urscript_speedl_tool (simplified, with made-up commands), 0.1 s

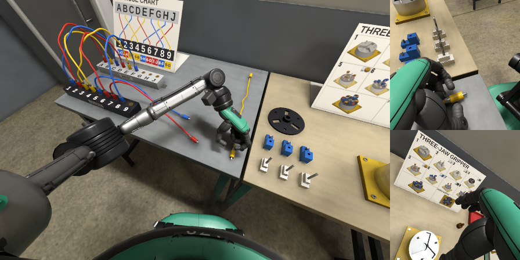R 519 50 127, 0 100 1, 58 -1 82, 96, tips 15 -12 123, 21 106 124, 4 106 125, -13 107 122, -28 104 102. L 109 434 230, -16 89 -43, -94 0 35, 14, tips 17 -26 106, 18 -67 108, 6 -43 74, -10 -40 66, -21 -39 59. Base. Head 5 48. Camera 472, -1 82 57, 100 1 0

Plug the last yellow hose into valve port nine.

right: speedl(in_tool([0.000, 0.000, 0.000, 0.00, 0.00, 0.00]), a=5)
right: rq_move(0)
right: set_thumb([0.000, 0.000, 0.000])
right: set_index([0.000, 0.000, 0.000])
right: set_middle([0.000, 0.000, 0.000])
right: set_ring([0.000, 0.000, 0.000])
right: set_little([0.000, 0.000, 0.000])
left: speedl(in_tool([-0.038, -0.037, 0.087, 0.02, -0.01, -0.04]), a=5)
left: rq_move(217)
left: set_thumb([0.000, 0.000, 0.000])
left: set_index([0.000, 0.000, 0.000])
left: set_middle([0.000, 0.000, 0.000])
left: set_ring([0.000, 0.000, 0.000])
left: set_little([0.000, 0.000, 0.000])
set_base([0.000, 0.000, 0.00])
set_head([0.00, 0.00])
